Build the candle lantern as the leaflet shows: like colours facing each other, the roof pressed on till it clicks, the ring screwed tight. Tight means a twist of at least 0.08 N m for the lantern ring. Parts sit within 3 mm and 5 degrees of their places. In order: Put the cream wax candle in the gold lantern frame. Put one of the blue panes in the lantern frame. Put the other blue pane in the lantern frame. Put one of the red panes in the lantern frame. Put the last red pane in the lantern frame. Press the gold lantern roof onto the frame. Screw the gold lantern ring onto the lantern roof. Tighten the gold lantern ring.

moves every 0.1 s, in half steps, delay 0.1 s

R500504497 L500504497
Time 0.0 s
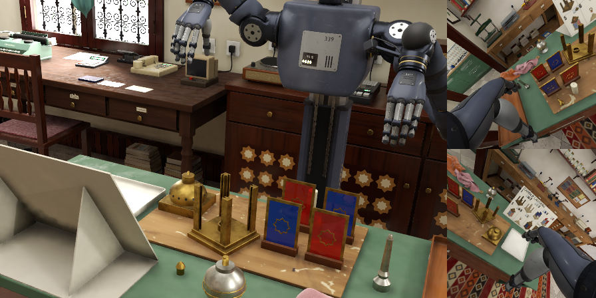C522 R488572592500600500461500408096t515488623i521606624m504606625r487607622l472604602e473507688 L602596525500600500539500592096t515512623i521394624m504394625r487393622l472396602e658607571

B503500495
B511500483
R497502495 B521499466
R491506492 L491506492 B530499450
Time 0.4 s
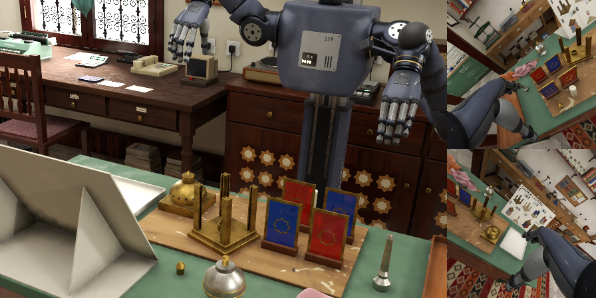C522 R485571594500600499458499409096t515488623i521606624m504606625r487607622l472604602e472507689 L596595523500600499542501591096t515512623i521394624m504394625r487393622l472396602e655607568

L488506492 B535498440
R493506496 L491504495 B537498434
B537498433
R500500503 L499500501 B534498440
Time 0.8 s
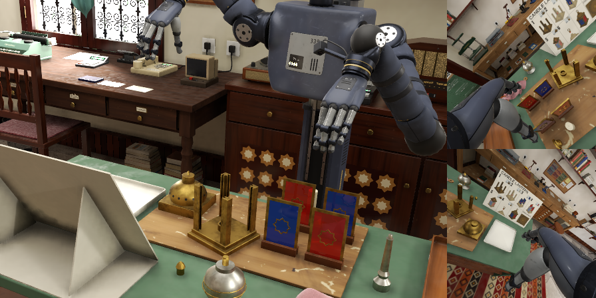C522 R463572600500600500442500418096t515488623i521606624m504606625r487607622l472604602e469507696 L560596510500600500558500582096t515512623i521394624m504394625r487393622l472396602e629607546

B528498450
B519499466
L503500500 B509499485
R505500497 L508500499
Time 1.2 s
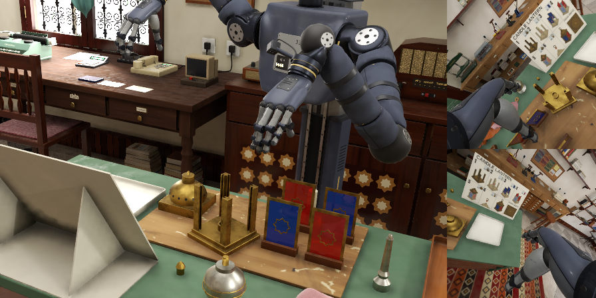C522 R448572608500600500432500427096t515488623i521606624m504606625r487607622l472604602e468508703 L533596506501600500568500573096t515512623i521394624m504394625r487393622l472396602e604607531

hold
hold
R497502497
hold
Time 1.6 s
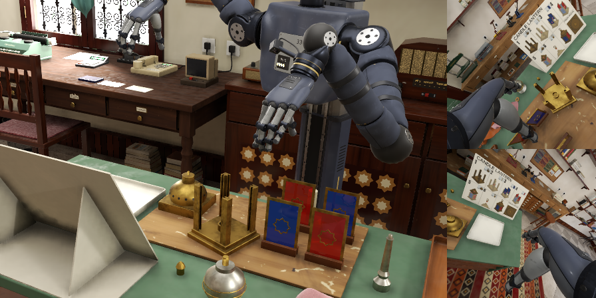C522 R450571608500600500432500426096t515488623i521606624m504606625r487607622l472604602e468507703 L535595506500600500568500573096t515512623i521394624m504394625r487393622l472396602e604607531

hold
hold
hold
B500500500
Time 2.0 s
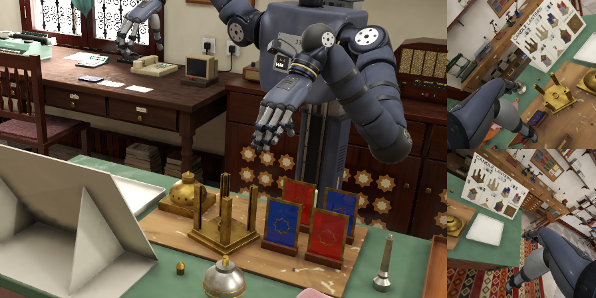C522 R449572608500600500432500427096t515488623i521606624m504606625r487607622l472604602e468507703 L534596506500600500568500573096t515512623i521394624m504394625r487393622l472396602e603607531

Li501500500r500505501
Lm501500500r500528499l501515506
Li502500500m502500500r501560478l505546502
Lr502559452l507563478
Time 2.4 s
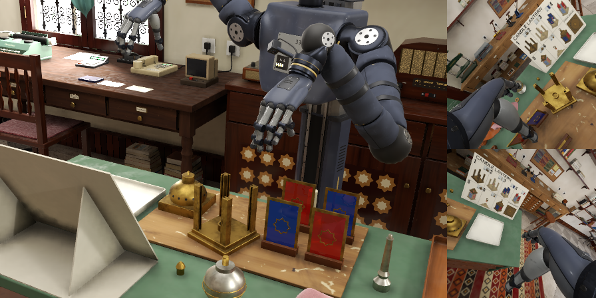C522 R449572608500600500432500427096t515488623i521606624m504606625r487607622l472604602e468507703 L534596506500600500568500573096t515512623i522395624m504394625r487411622l473404606e603607531

Lr504535447l506548454
Ll503520458
Lr500500488l501501479
Lr500500497l500499493
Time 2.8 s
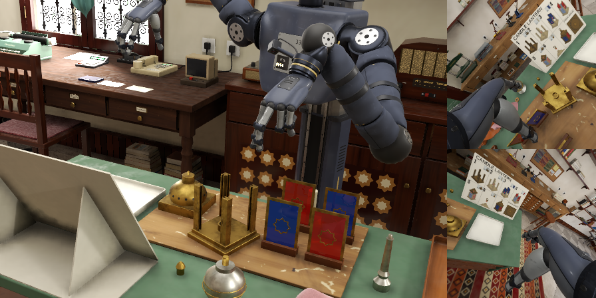C522 R449572608500600500432500427096t515488623i521606624m504606625r487607622l472604602e468507703 L534596506500600500568500573096t515512623i523394624m506394625r490460568l478462564e603607531

L503500500500494500500t500494501i501510501m500507500l501499497
L512492508500482500500t500488501i501515501m500512500e515484492
L521490516500470500500t500488501i500514500m500512500e527472484
L530498524500464500500t500487500i500511500m500512500e542468483
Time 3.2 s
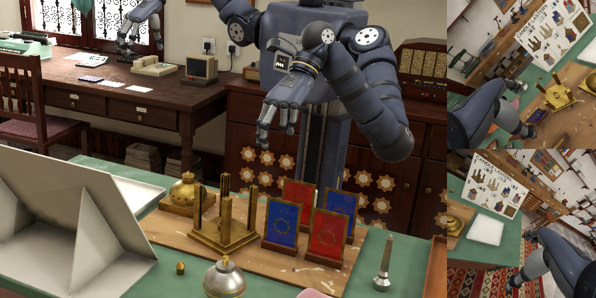C522 R449572607500600500432500427096t515488623i521606624m504606625r487607622l472604602e468507703 L537594508500600499558501581080t515502624i524409625m506404625r490460566l479461560e606604529

L534510528500462500500t500488500i500512500m500512500e557460484
L533516526500462500500t500487500i500513500m500512500e567444482
L534520525503464500500t500487500i500511500m500512500e563432483
L531522525503462500500t500490500i500505500m500510500e560426484
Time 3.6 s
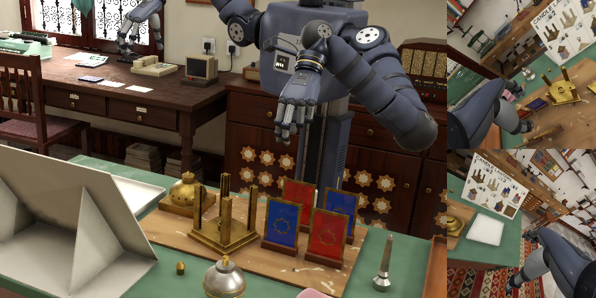C522 R450571608500600500432500427096t515488623i521606624m504606625r487607622l472604602e468507703 L543596513500600499537501593055t515489624i524422625m506417625r490460566l479461560e615597526

L530524524503462500500t500497500i500503500m500505500e549424487
L530524524501462501500t500498500i500501500m500503500e543424490
L530526524500462500500t500496499i500504499m500503499l500500499e531426492
L528528522501462499500t500499500i500501500m501501500e522430493
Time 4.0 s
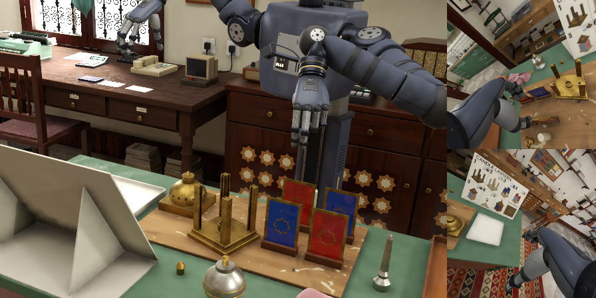C522 R449572608500600500432500427096t515488623i521606624m504606625r487607622l472604602e468507703 L550601519500600499510501600042t515482624i524426625m506425625r490460566l479461560e625582524

L527532521503462500500t500494499i500503499m500503499r500500499e514432496
L525534520503462500500t500501501i500498501m500499501r500499500e505436497
Re506500514 L524534518501462499500e499446499
L522538517500462500500r500500501e490456499
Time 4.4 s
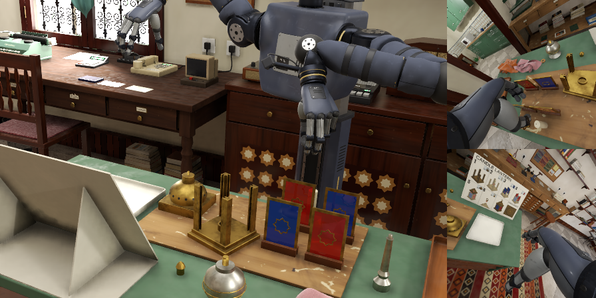C522 R449572608500600500432500427096t515488623i521606624m504606625r487607622l472604602e468508703 L557608525500600500478500598039t515480625i524426626m506426626r490460566l479461559e626565522

L521540516500462500500e486470498
L518542513501462499500e481480497
L513546509501462499500e480482496
L507548507501462501500e476486497
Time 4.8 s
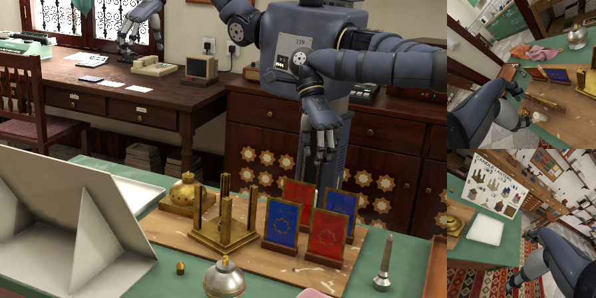C522 R450572608500600500432500427096t515488623i521606624m504606625r487607622l472604602e468507703 L561615528500600499455501589041t515481625i524426626m506425626r490460567l479461559e623561522

L504544504500464500500e474486496
L503542503501468499500e473486497
L501534499501476499500e483488498
L500518497500488500500
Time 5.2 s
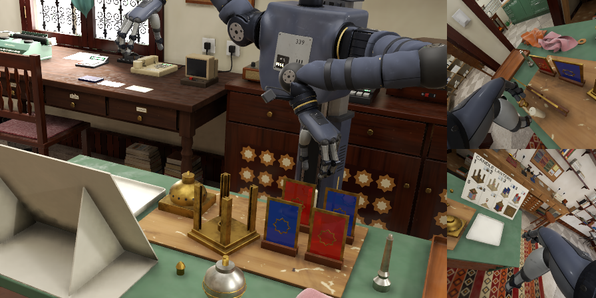C522 R449572608500600500432500427096t515488623i521606624m504606625r487607622l472604602e468507703 L562624529500600500434500575041t515481625i524426626m506425626r490460567l479461559e616558521

hold
hold
hold
hold
L497506495
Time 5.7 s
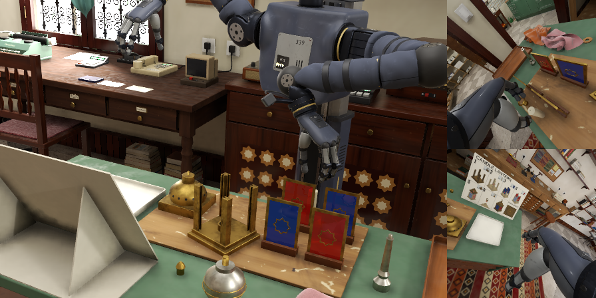C522 R450572608500600500432500427096t515488623i521606624m504606625r487607622l472604602e468507703 L562625529500600499432500573041t515481625i524426626m506425626r490460567l479461559e615558520

hold
hold
L499504499
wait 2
L503512500501498501500e506492502
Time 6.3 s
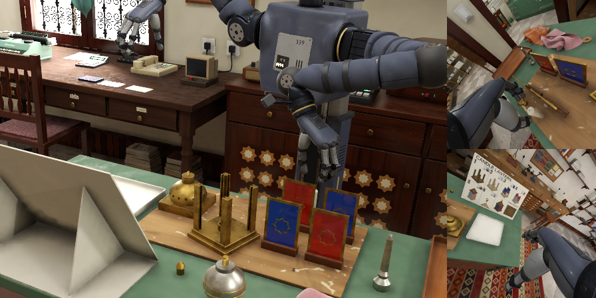C522 R449572608500600500432500427096t515488623i521606624m504606625r487607622l472604602e468507703 L562625529500600500432500573041t515481625i524426626m506425626r490460567l479461559e615558520

L507526504t500496500i500504500m500503500e507488501
L507552504t500493500i500506500m500506500e501504499
L504578501t500493500i500507500e493524496
L501570499t500494500i500507500m500506500
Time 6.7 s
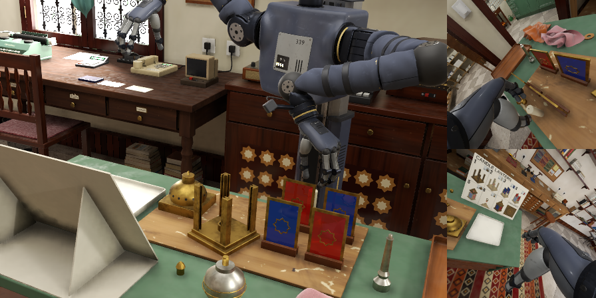C522 R450571608500600500432500427096t515488623i521606624m504606625r487607622l472604602e468507703 L563630530499600500431500573035t515478625i524429626m506428626r490460567l479461559e614558520

L497542497t500494500i500507500m500506500
L499518499t500494500i500507500m500506500
L500508500t500495499i500507499m500506499
Lt500499499m500506499
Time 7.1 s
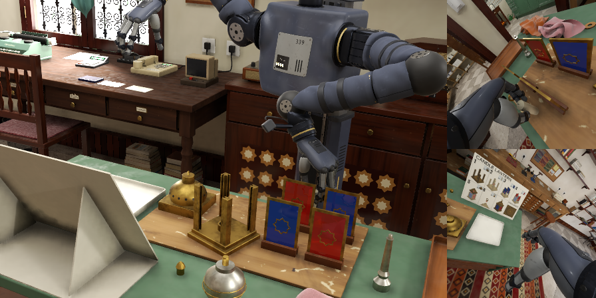C522 R449572607500600500432500427096t515488623i521606624m504606625r487607622l472604602e468507703 L563640530500600500431500573019t515471625i524437626m506436626r490460567l479461559e612562520

L499502499i500501499m500506499
Lm500502500
L498500496t501492498i499503499m500500499r500500499
Lt501486496i499507498m500502498r500500497l500500497
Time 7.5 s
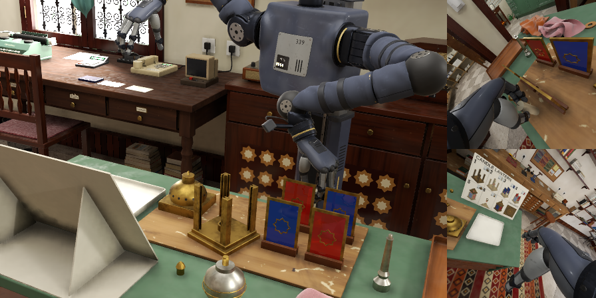C522 R449572608500600500432500427096t515488623i521606624m504606625r487607622l472604602e468507703 L563640530500600500431500573017t515472624i524439625m506441625r490460567l479461559e612562520

Lt501486496m500504497l501500497
Li498508498m500505498r500500497
L499486499501506499500t501488497i498508498m500506498r500500497l501499498
L499460499501512499500r500500497l501500498
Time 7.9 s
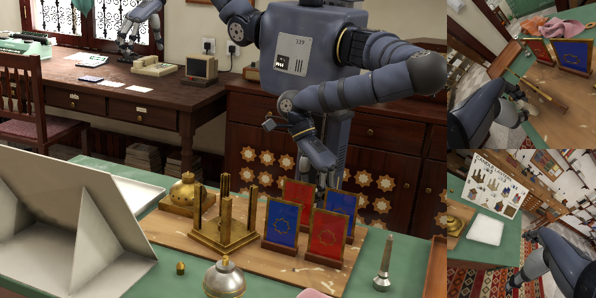C522 R449572608500600500432500427096t515488623i521606624m504606625r487607622l472604602e468507703 L563640530499600500431500573014t515469624i524439625m506440625r490460563l479461557e612562520

L499432499500522500500t501487497r500500497l500500498
L497414497500532500500r500500497l500500498
L496404496500536500500t502486496l500500498e552452514
L491402495500536500500t502485495i498509497m500506497r500499497l500499498e549450517
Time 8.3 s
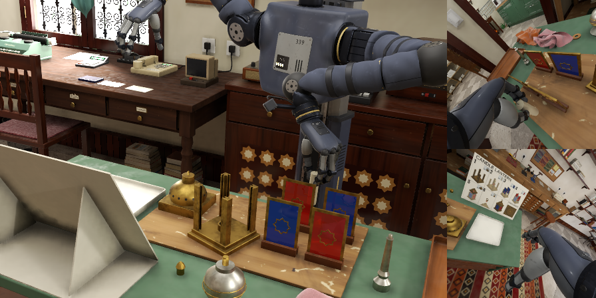C522 R449572608500600500432500427096t515488623i521606624m504606625r487607622l472604602e468507703 L563626530500600500443500582014t515469624i524440626m506440625r490460560l479460554e618556521

L478406489500536500500t502484495m500507497l500499498e536456516
L459414480500536500500e518460513
L439434470500536500500t502483495i498510497r499499499l500499499
L421454462500538500500m499507497
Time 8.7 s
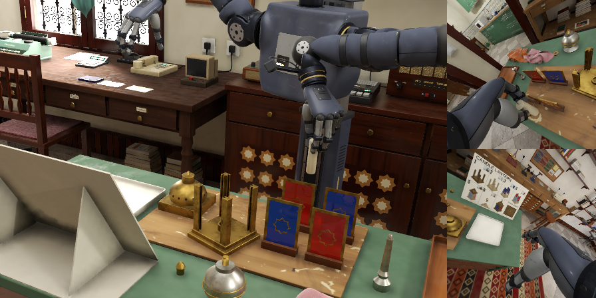C522 R450571608500600500432500427096t515488623i521606624m504606625r487607622l472604602e468507703 L558606528500600500467500595014t515469624i524440626m507440625r490459557l479459552e624547524

L410474457500538500500r500499499
L405492456500538500500
L404502455500536500500e459492495
L404508455499536501500t502484495r500498499e457494497
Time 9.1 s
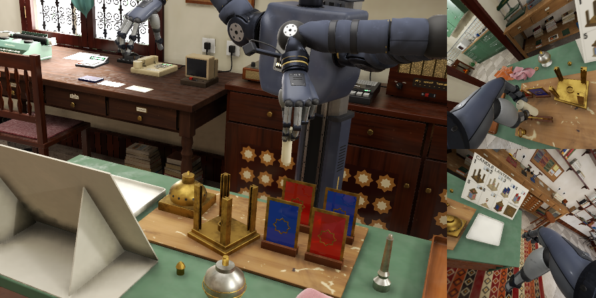C522 R449572608500600500432500427096t515488623i521606624m504606625r487607622l472604602e468507703 L541598520500600501495499600014t515469624i524440626m506440625r490458556l478459551e616544523

L402518456500536503500e457502497
L404532458500538503500e459512495
L417552461500538503500e466524494
L436572467499536501500e477532493
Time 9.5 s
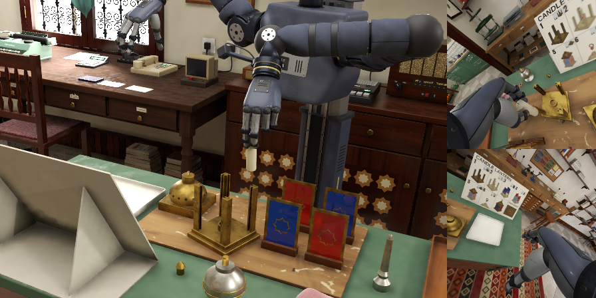C522 R449572608500600500432500427096t515488623i521606624m504606625r487607622l472604602e468507703 L518602510500600501525499597014t515469624i524440626m506440625r490457556l478459551e602546522

L458584478499534501500e494538492
L475584489500530503500e507538493
L490570496500524503500e512526495
L496552499501516501500
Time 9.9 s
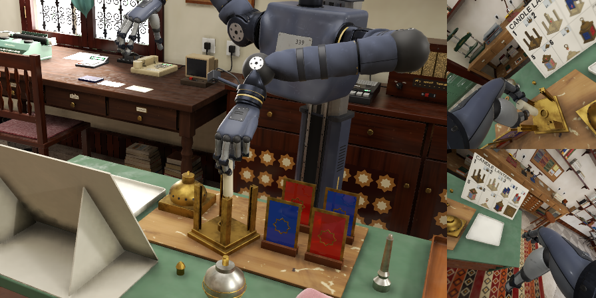C522 R449572607500600500432500427096t515488623i521606624m504606625r487607622l472604602e468507703 L510616506500600500546499589014t515469624i524440626m506440625r490457556l478459551e600552521

L499530499500508500500
hold
L500506500
L500504500501500501500
